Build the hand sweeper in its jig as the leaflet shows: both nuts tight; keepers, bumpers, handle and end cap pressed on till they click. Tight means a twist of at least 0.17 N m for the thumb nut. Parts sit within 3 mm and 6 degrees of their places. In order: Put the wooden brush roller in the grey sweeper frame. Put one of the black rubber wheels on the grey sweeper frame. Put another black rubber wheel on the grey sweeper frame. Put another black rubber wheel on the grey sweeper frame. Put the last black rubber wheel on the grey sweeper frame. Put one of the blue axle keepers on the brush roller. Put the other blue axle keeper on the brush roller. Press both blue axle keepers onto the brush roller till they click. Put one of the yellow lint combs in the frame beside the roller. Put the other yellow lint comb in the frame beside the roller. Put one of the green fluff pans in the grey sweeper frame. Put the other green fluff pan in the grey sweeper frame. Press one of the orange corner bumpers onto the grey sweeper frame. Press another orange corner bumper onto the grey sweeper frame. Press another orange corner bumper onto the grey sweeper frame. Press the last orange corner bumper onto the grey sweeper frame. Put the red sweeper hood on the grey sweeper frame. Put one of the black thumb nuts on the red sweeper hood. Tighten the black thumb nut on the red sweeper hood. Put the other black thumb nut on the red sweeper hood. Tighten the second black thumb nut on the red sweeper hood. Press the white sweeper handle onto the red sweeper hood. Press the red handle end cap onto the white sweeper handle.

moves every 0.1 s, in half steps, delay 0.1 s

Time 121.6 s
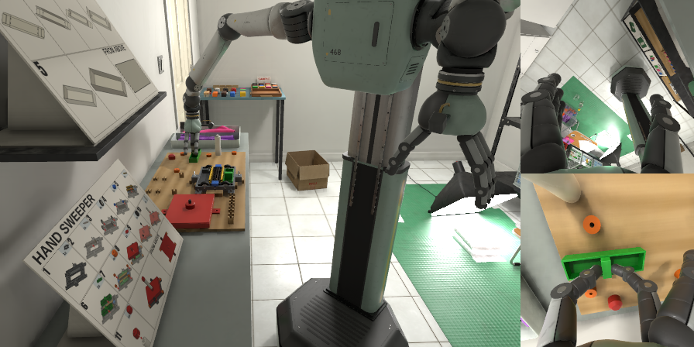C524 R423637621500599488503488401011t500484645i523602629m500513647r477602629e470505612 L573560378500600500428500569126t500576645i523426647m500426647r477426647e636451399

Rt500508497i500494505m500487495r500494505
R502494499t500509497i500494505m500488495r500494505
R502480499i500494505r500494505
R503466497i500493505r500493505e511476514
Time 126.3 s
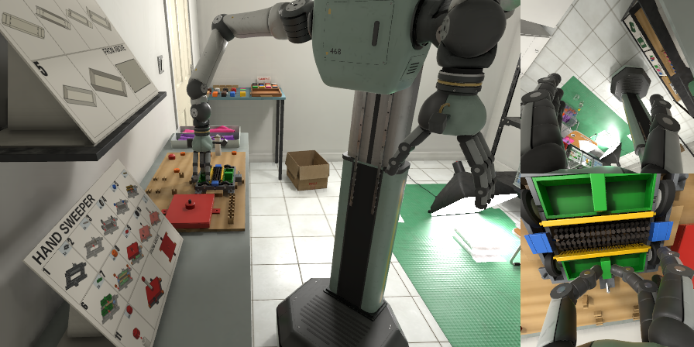C524 R445634553500600491504491401009t500485645i523578645m500511646r477578645e465506606 L573560378500600500428500569126t500576645i523426647m500426647r477426647e636451399

hold
Rt500504499m500494498
Rt500499500m500499500
Rm500501500
hold
Rt500499500m500501500
Ri500502499m500502500r500502499
Rt500495500i500504498m500506500r500505498
Rt500491500i500514492m500509500r500514493
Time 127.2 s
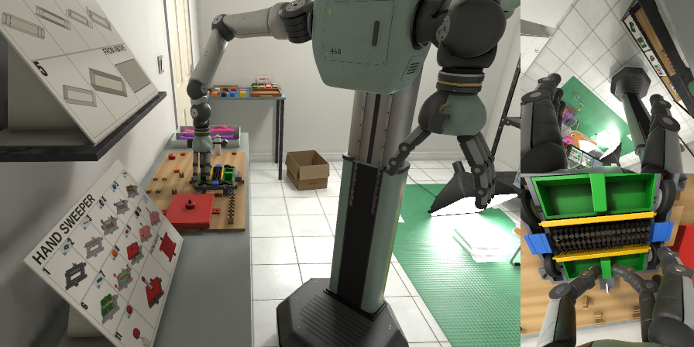C524 R445634553500600491504491401014t500482645i523579645m500514647r477579644e465506606 L573560378500600500428500569126t500576645i523426647m500426647r477426647e636451399

Rt500489500i500516491m500512500r500516491
Ri500515490m500510500r500513491
Ri500512491r500512491
Ri500505496r500509493
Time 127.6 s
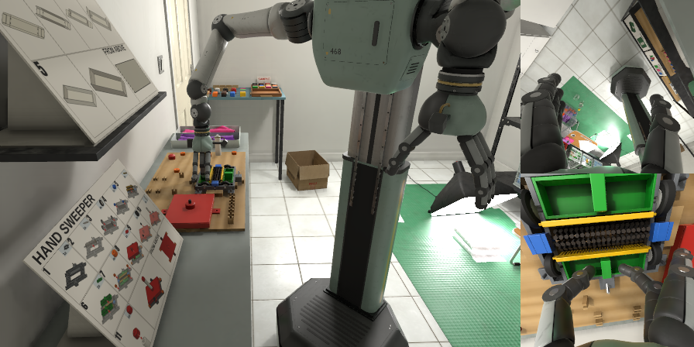C524 R445634553500600491504491401036t500473645i523596635m500526647r477594636e465506606 L573560378500600500428500569126t500576645i523426647m500426647r477426647e636451399

hold
Ri500504497
R501496502i500504496
Rr500501499
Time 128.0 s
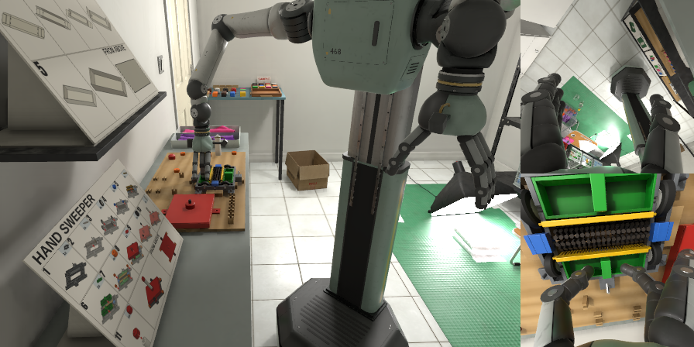C524 R445634553500600491504491401039t500471645i523599632m500528647r477602630e465506606 L573560378500600500428500569126t500576645i523426647m500426647r477426647e636451399

R502486499i500504497
R502468499
R497458505500506500500
R489462512500514500500i500501499
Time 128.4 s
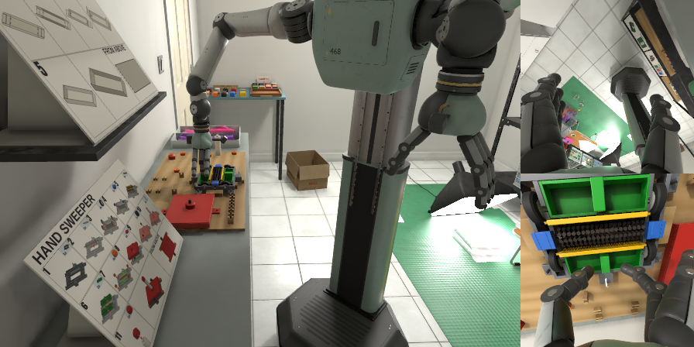C524 R444629553500600491503491400039t500471645i523602630m500528647r477602629e466504607 L573560378500600500428500569126t500576645i523426647m500426647r477426647e636451399

R469474526502534499500
R442490546503562497500
R423504564503584497500
R412508573503594497500
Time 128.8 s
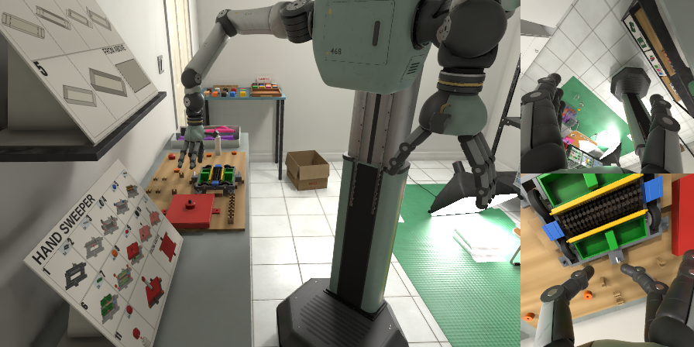C524 R435625561498600492469492405039t500471645i523602629m500528647r477602629e468502610 L573560378500600500428500569126t500576645i523426647m500426647r477426647e636451399

R411508574504596499500
R413510574504594499500
R432518559504574499500
R455528540503550500500
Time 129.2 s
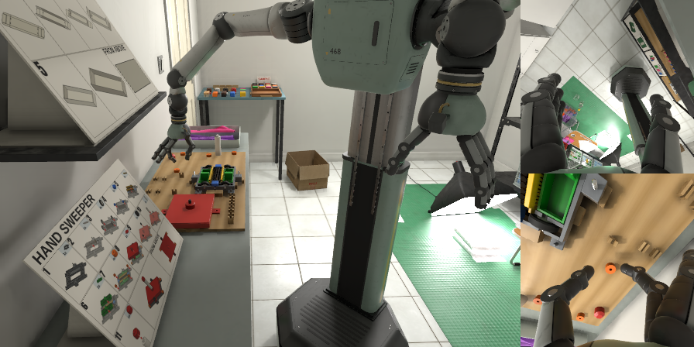C524 R416628576496600497415495447039t500471645i523602629m500528647r477602629e466504607 L573560378500600500428500569126t500576645i523426647m500426647r477426647e636451399

R478534518501526502500
R494532505500510500500
R501522502
R503510500
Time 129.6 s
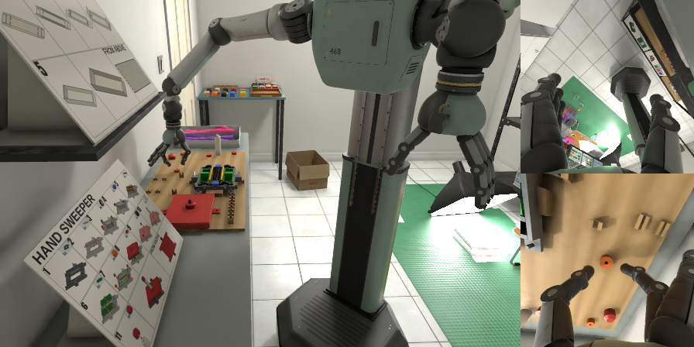C524 R411636580497600498407497463039t500471645i523602629m500528647r477602629e462509602 L573560378500600500428500569126t500576645i523426647m500426647r477426647e636451399

R504500499501500502500
hold
hold
hold
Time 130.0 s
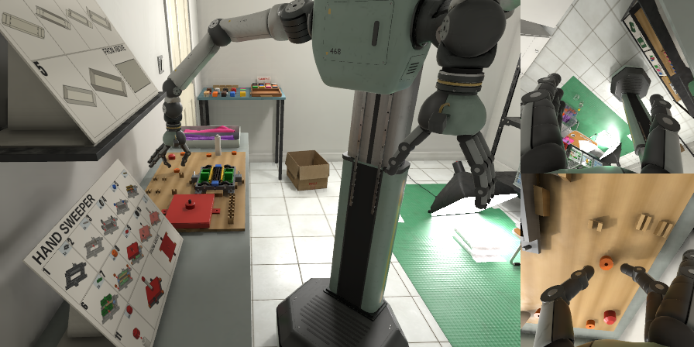C524 R411636580496600499407496463039t500471645i523602629m500528647r477602629e462510601 L573560378500600500428500569126t500576645i523426647m500426647r477426647e636451399

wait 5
R501512502t500504500m500496500
R501526504t500506500m500495500
R503526503m500495500
R503516503t500506500m500495500
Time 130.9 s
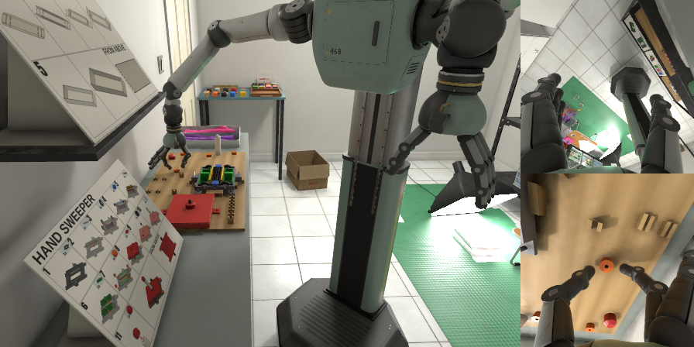C524 R411639580496600499407496463034t500473645i523602629m500525647r477602629e461511600 L573560378500600500428500569126t500576645i523426647m500426647r477426647e636451399

Rt500506500m500495500
Rt500506500m500495500
R501500502t500505500m500495500
Rt500506500m500495500
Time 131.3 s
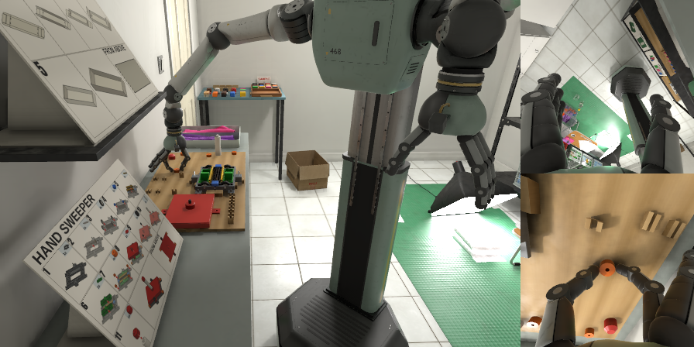C524 R411641580497600499407496463023t500480645i523602629m500520647r477602629e461513599 L573560378500600500428500569126t500576645i523426647m500426647r477426647e636451399

Rt500502499m500497499
Rt500505498i500497503m500492497r500497503
Rt500507497i500494505m500488495r500494505
R502496499t500508497i500494505
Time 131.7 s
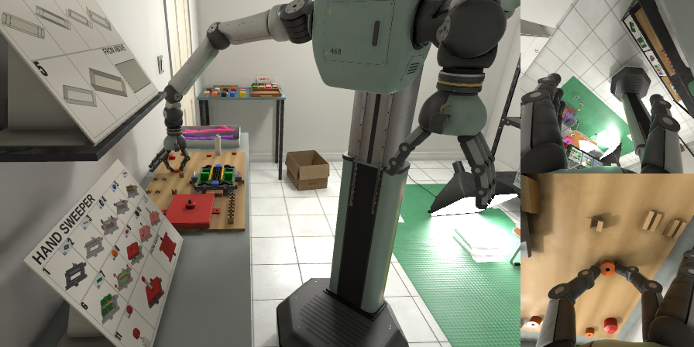C524 R411641580497600499407496463020t500481645i523602630m500518647r477602629e461513599 L573560378500600500428500569126t500576645i523426647m500426647r477426647e636451399

R503482500t500508497i500494505r500494505
R506466501i500494505r500494505
R516458500500504500500i500494505r500493505
R531456500500508500500i500494504m500489496r500493505
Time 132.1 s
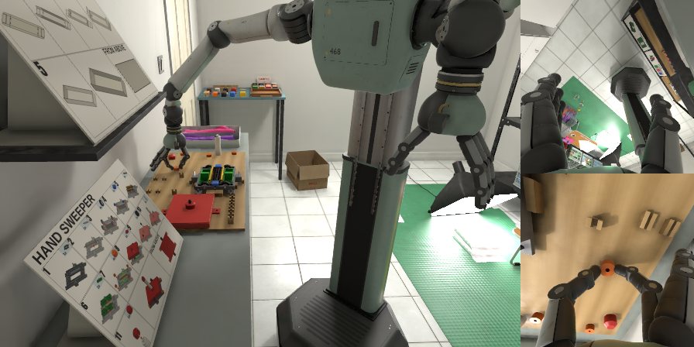C524 R411638580496600499407496463018t500482645i523595635m500517646r477596635e462511601 L572560378500600500428500569126t500576645i523426647m500426647r477426647e636451399

R558460501500514500500i500496503r500493504
R585464499500520500500i500497502r500493504
R598466499500524500500i500497502
R598468499500524500500i500499501r500494503
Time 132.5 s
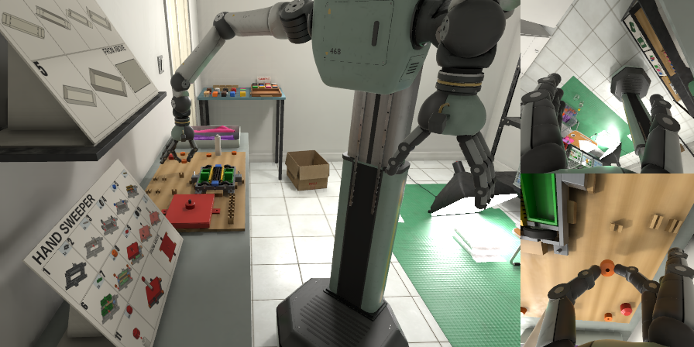C524 R422630580496600499404496472018t500482645i523590640m500517646r477587641e468502609 L573560378500600500428500569126t500576645i523426647m500426647r477426647e636451399

R577482499499518498500
R554500499499512498500r500495502
R528518500499508498500r500496502
R514528501
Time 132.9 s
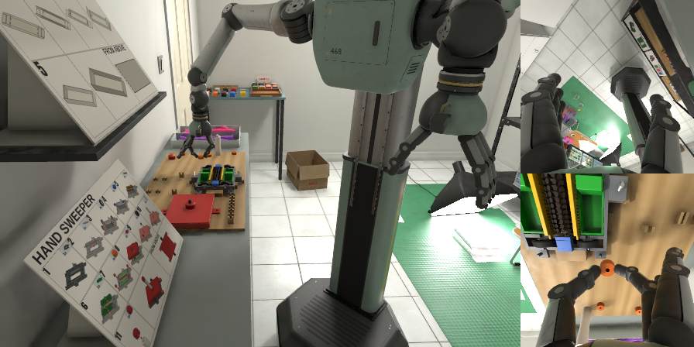C524 R439626580496600500401496486018t500482645i523588641m500517646r477581644e474496615 L573560378500600500428500569126t500576645i523426647m500426647r477426647e636451399

R507532502
R504528502
R501516502
hold
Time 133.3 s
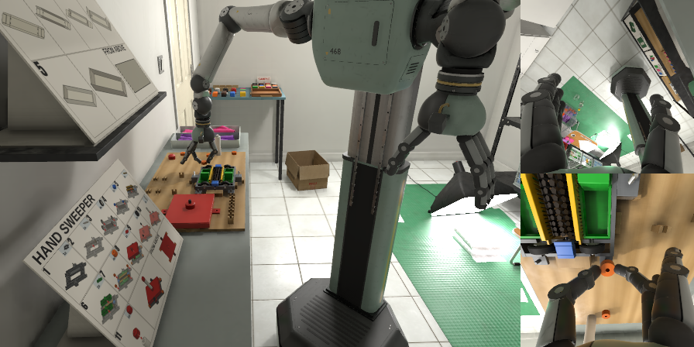C524 R440633581497600500401497488018t500482645i523588641m500517646r477578645e472499613 L572560378500600500428500569126t500576645i523426647m500426647r477426647e636451399

hold
hold
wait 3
R504500499
R506504501500500503500
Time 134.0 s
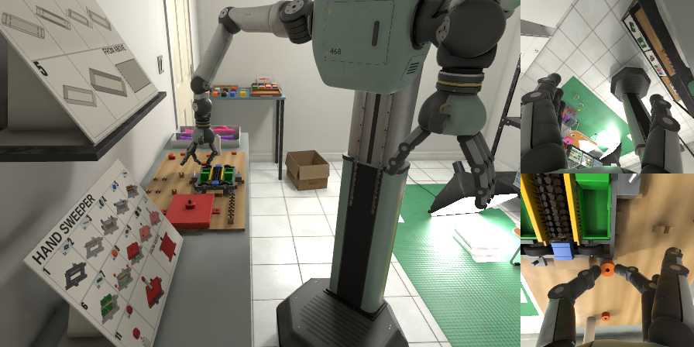C524 R440634581497600499401497488018t500482645i523588641m500517646r477578645e471499613 L573560378500600500428500569126t500576645i523426647m500426647r477426647e636451399

R506504501
R504502499
R503500500
hold
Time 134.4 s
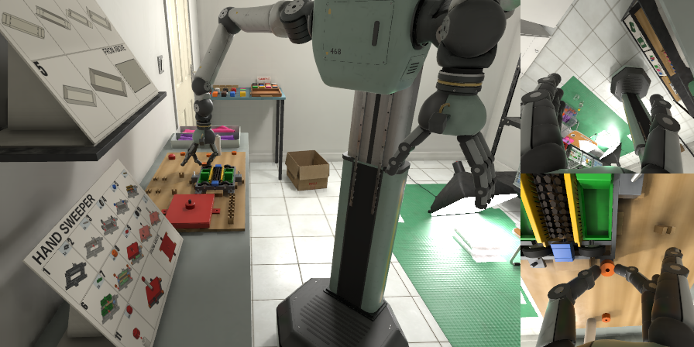C524 R441635581495600499401495488018t500482645i523588641m500517646r477578645e471499613 L573560378500600500428500569126t500576645i523426647m500426647r477426647e636451399

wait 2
R503500500
R503504500
R503506500502500499500
R502506499
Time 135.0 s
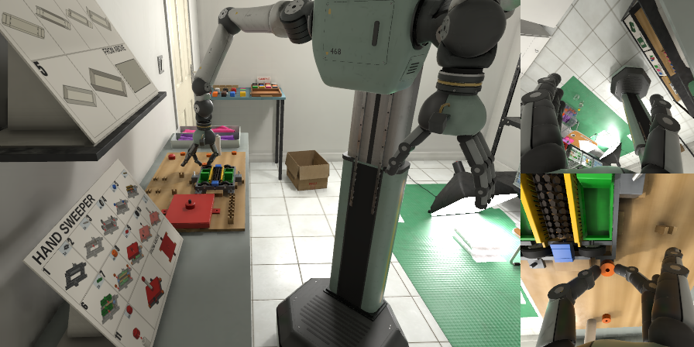C524 R441635581496600499401495488018t500482645i523588641m500517646r477578645e471500612 L573560378500600500428500569126t500576645i523426647m500426647r477426647e636451399

hold
hold
hold
R503492500
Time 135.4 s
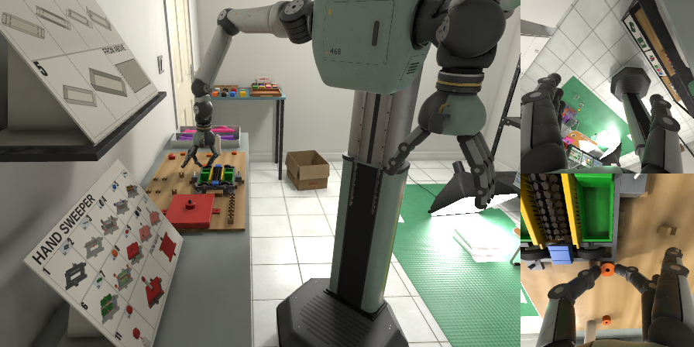C524 R441636581496600500401496488018t500482645i523588641m500517646r477578645e470501612 L573560378500600500428500569126t500576645i523426647m500426647r477426647e636451399

R503488500
R500490500
R500494500498500501500
R501498502
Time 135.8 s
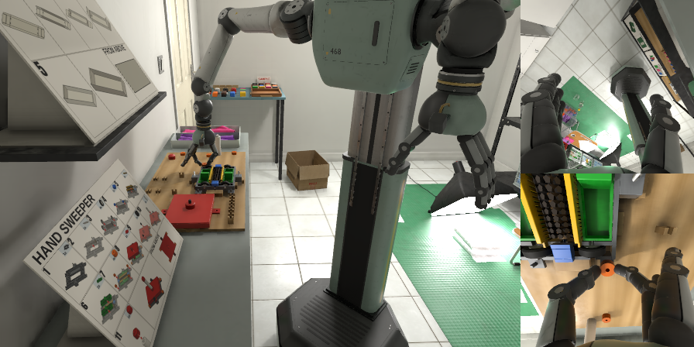C524 R441635580496600500401496487018t500482645i523588641m500517646r477578645e471500612 L573560378500600500428500569126t500576645i523426647m500426647r477426647e636451399

R503502503
hold
R503502500
R503504500
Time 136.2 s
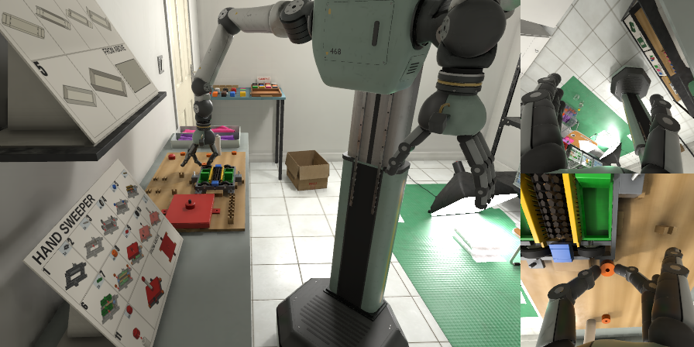C524 R441635581496600499401496488018t500482645i523588641m500517646r477578645e471500612 L573560378500600500428500569126t500576645i523426647m500426647r477426647e636451399

R503506500
hold
R502500499
hold
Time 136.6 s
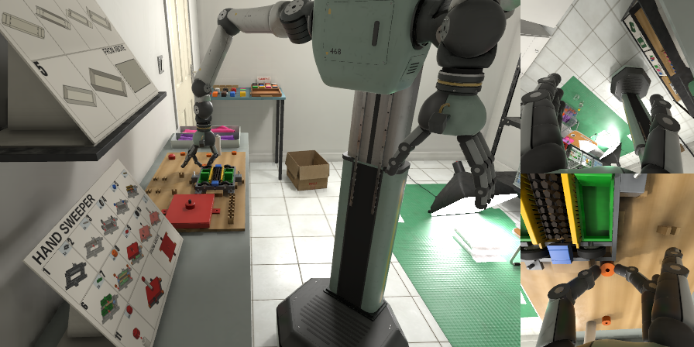C524 R441637581496600499401496488018t500482645i523588641m500517646r477578645e470500612 L573560378500600500428500569126t500576645i523426647m500426647r477426647e636451399

hold
R502502499
R503506497
R503508497
R503506500
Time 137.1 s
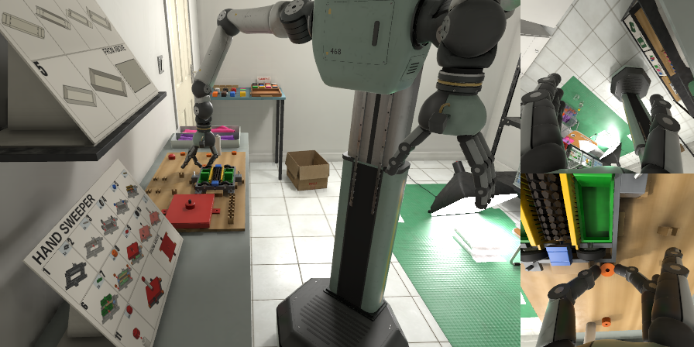C524 R441638580496600499401496488018t500482645i523588641m500517646r477578645e470501611 L573560378500600500428500569126t500576645i523426647m500426647r477426647e636451399

hold
R503502500
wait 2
Rt500506498m500491497
R503498500t500502499m500497499
R503496500t500499500i500501500m500501500
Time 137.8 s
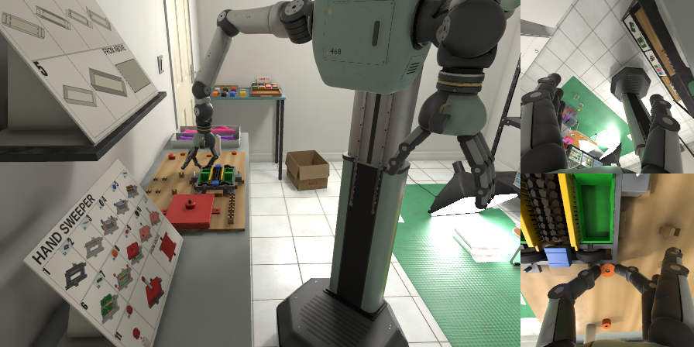C524 R441638580496600499401496488018t500482644i523588641m500518646r477578645e470502611 L573560378500600500428500569126t500576645i523426647m500426647r477426647e635451399

R502492499
R502478499t500499500
R503464500t500499500m500501500
R504458507500494500500t500496500i500502499m500503500r500504498
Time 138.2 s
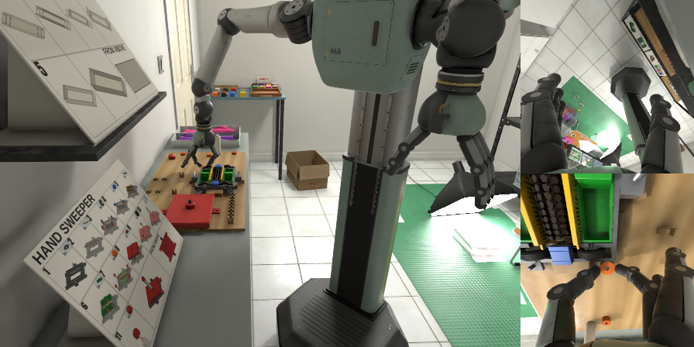C524 R441635580496600499401496488021t500481645i523588641m500519646r477578645e470500612 L572560378500600500428500569126t500576645i523426647m500426647r477426647e636451399

R504460517500486500500t500492500i500508494m500507500r500514492
R502468537500466500500t500491500i500510492m500508500r500516491e528478524
R499478558502444499500i500506495r500515490
R495486579500426500500i500506496r500512491
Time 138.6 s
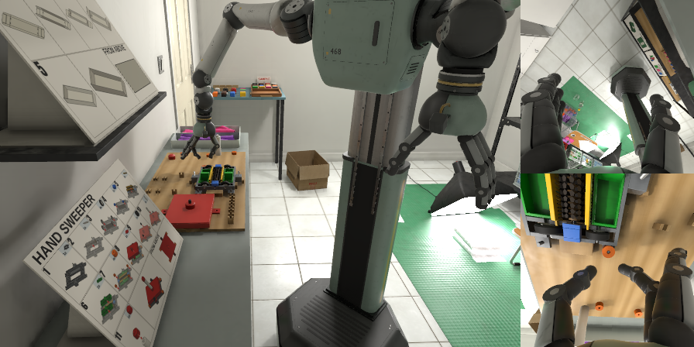C524 R441628586496600499405496469034t500474645i523593637m500525646r477591638e475495616 L573560378500600500428500569126t500576645i523426647m500426647r477426647e636451399

R496492592500414500500r500509493
R495492600500408500500i500510492
R495490600500406500500i500506495r500503497
R498490601500408500500i500505496
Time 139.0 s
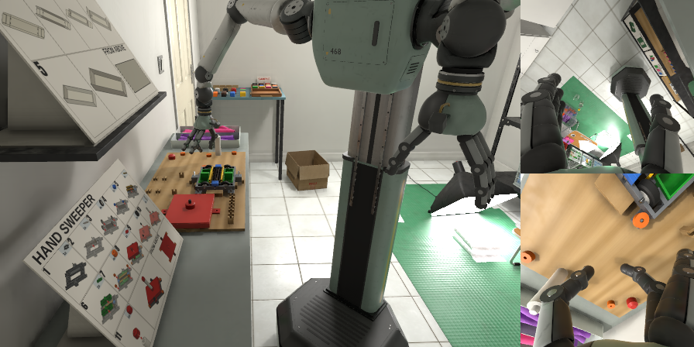C524 R439626606498600497443496418039t500471645i523599632m500528646r477602630e479490619 L573560378500600500428500569126t500576645i523426647m500426647r477426647e636451399

R500496588500416500500
R501506567500434500500r500504496
R502520540500458500500r500504496
R502532524501476502500i500501499r500504496
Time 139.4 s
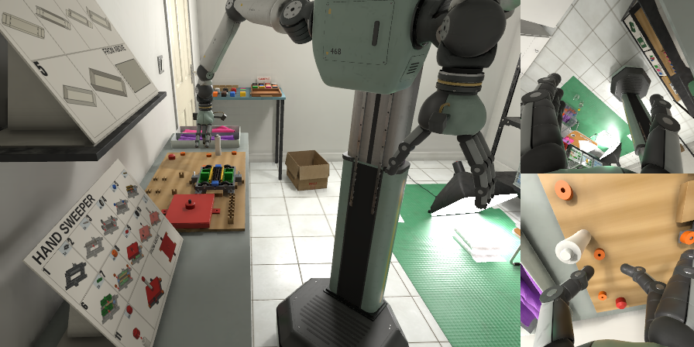C524 R438627623500600495494495400039t500471645i523602630m500528646r477599632e478488618 L573560378500600500428500569126t500576645i523426647m500426647r477426647e635451399

R501538514501486502500r500504496
R502536506r500504496
R504528502r500504496
R506516501
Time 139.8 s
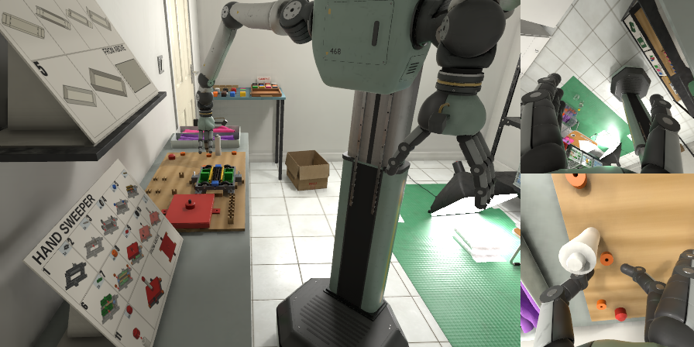C524 R438635625501600496504496400039t500471645i523601630m500528646r477599633e474495615 L572560378500600500428500569126t500576645i523426647m500426647r477426647e635451399

R503504500
hold
Rr500504496
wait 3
Rr500504496
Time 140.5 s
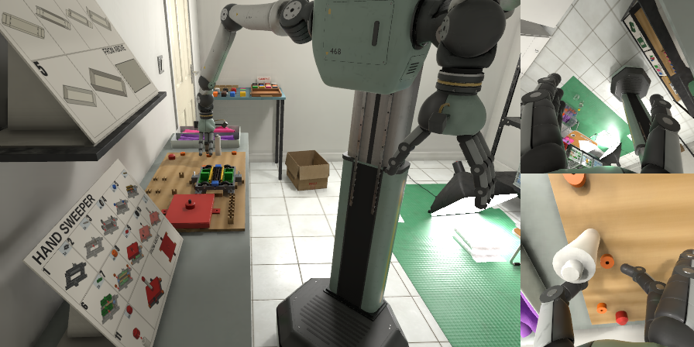C524 R438636625500600496503496400039t500471645i523601630m500528646r477598633e473496614 L573560378500600500428500569126t500576645i523426647m500426647r477426647e635451399

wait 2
R504510499t500503500m500497500
R506522498t500505500m500495500r500505496
R506524498
R504518499t500505500m500495500
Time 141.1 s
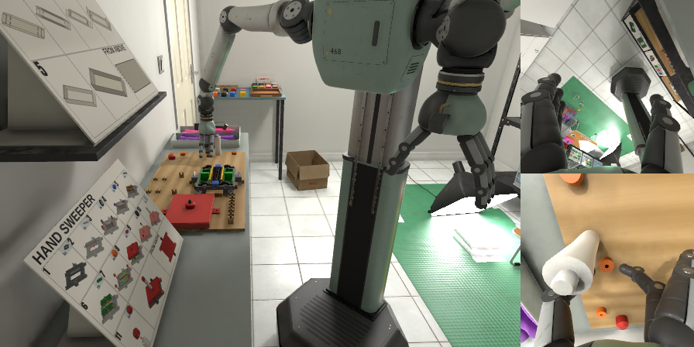C524 R439640625500600496503496400034t500474645i523601630m500525646r477599633e472498614 L573560378500600500428500569126t500576645i523426647m500426647r477426647e635451399

Rt500504500m500496500
R504500502t500504500m500496500
Rt500504500m500496500
Rt500504500m500496500
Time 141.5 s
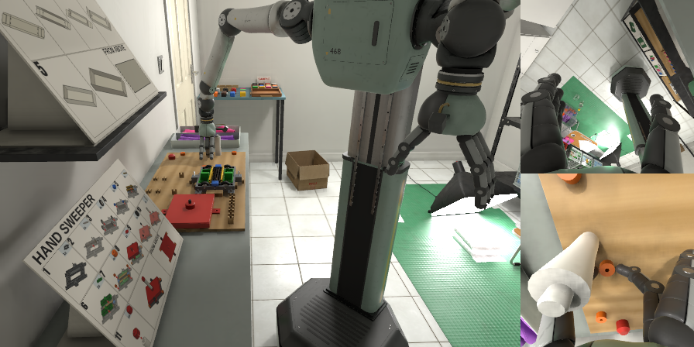C524 R439641625500600496503496400024t500478645i523601630m500520646r477602630e471500613 L573560378500600500428500569126t500576645i523426647m500426647r477426647e635451399

Rt500504500m500496500
Rt500501500m500499500
Rt500503499i500500499m500494498r500499500
R502496499t500506498i500497503m500489496r500496503
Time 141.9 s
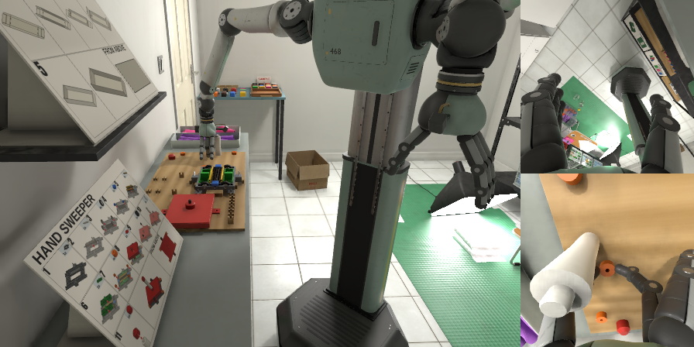C524 R439641625500600496503496400021t500480645i523601631m500519647r477602630e471501613 L573560378500600500428500569126t500576645i523426647m500426647r477426647e635451399

R502480499500498500500i500493505r500493506
R503464497t500508497i500493505m500489496r500494505
R505456493500494500500i500494505r500495503
R513458487500486500500i500493504r500496503
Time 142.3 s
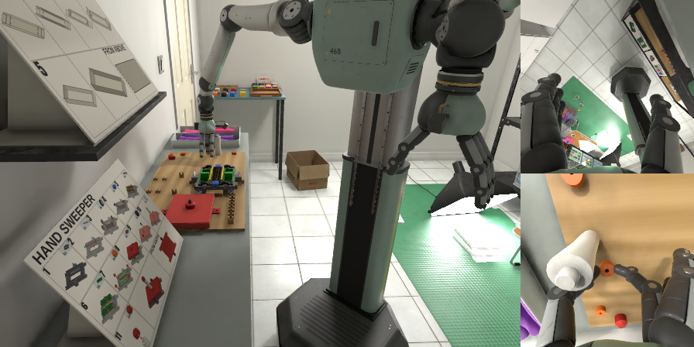C524 R439637625500600496505496400019t500481645i523594636m500517646r477593637e473497614 L572560378500600500428500569126t500576645i523426647m500426647r477426647e635451399

R524462472500470500500t500507498i500493504e525466518
R535468455500452500500i500493504r500495503e521466513
R549476434498430501500i500493504r500498501e512468505
R562480418500412500500i500493504e510470502
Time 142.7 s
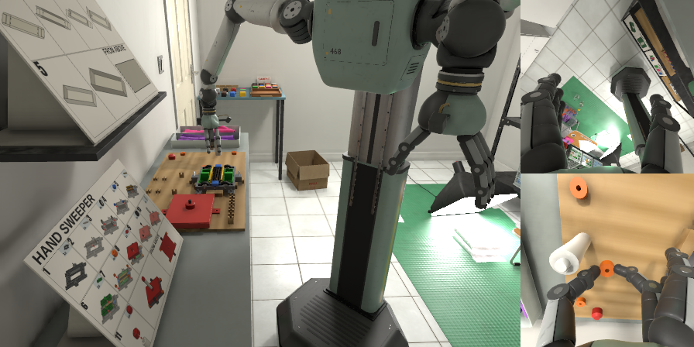C524 R445629617501600497532496405019t500481645i523586641m500517646r477588641e477489617 L573560378500600500428500569126t500576645i523426647m500426647r477426647e635451399

R569482404500402500500i500494503r500498501
R572484402499402498500i500496502r500496502
R570486400499402498500
R563492406500406500500i500498501r500496502
